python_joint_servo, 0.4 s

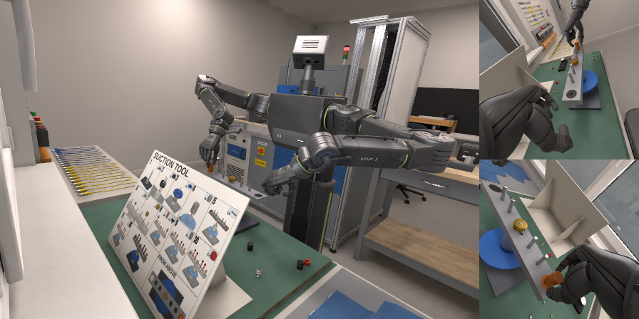R joints 116 50 -126 133 54 -53 75, 440 -126 988, -2 -2 -100, 92 38 -2, 17, tips 12 19 105, 13 60 105, 5 37 62, -8 34 54, -18 33 50. L joints 67 71 -72 113 107 -57 -17, 440 211 982, -21 -15 -96, -57 82 0, 17, tips 14 -19 90, 14 -60 92, 5 -37 62, -8 -34 55, -18 -33 50. Torso joints 740. Base. Camera 992 625 1273, -66 -70 -27, -74 66 8
right.servo_j([2.018, 0.869, -2.196, 2.329, 0.938, -0.918, 1.308])
right.gripper.move(0.017)
right.move_thumb(0.012, 0.019, 0.105)
right.move_index(0.013, 0.060, 0.105)
right.move_middle(0.005, 0.037, 0.062)
right.move_ring(-0.008, 0.034, 0.054)
right.move_little(-0.018, 0.033, 0.050)
left.servo_j([1.169, 1.240, -1.260, 1.967, 1.861, -0.991, -0.298])
left.gripper.move(0.017)
left.move_thumb(0.014, -0.019, 0.090)
left.move_index(0.014, -0.060, 0.092)
left.move_middle(0.005, -0.037, 0.062)
left.move_ring(-0.008, -0.034, 0.055)
left.move_little(-0.018, -0.033, 0.050)
torso.move(0.740)
base.move(0.000, 0.000, 0.000)

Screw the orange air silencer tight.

right.servo_j([1.933, 0.960, -2.128, 2.074, 1.850, -0.630, -0.350])
right.gripper.move(0.016)
right.move_index(0.013, 0.059, 0.105)
right.move_ring(-0.008, 0.034, 0.055)
right.move_little(-0.018, 0.032, 0.050)
left.servo_j([1.167, 1.238, -1.263, 1.965, 1.858, -0.988, -0.298])
left.move_thumb(0.013, -0.019, 0.091)
torso.move(0.741)
